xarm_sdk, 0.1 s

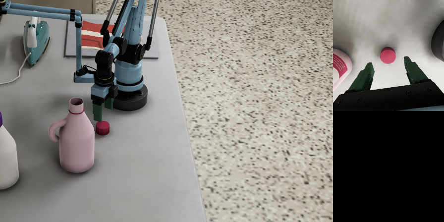R 199 -94 827, 0 0 -100, -89 46 0, 72. Camera 1756 -128 1984, -80 13 -59, 10 99 9
arm.set_servo_cartesian([198.5, -93.5, 827.4, 179.9, 0.0, -117.4])
arm.set_gripper_position(651)

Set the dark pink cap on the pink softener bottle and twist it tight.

arm.set_servo_cartesian([198.3, -93.0, 818.7, 180.1, 0.2, -115.1])
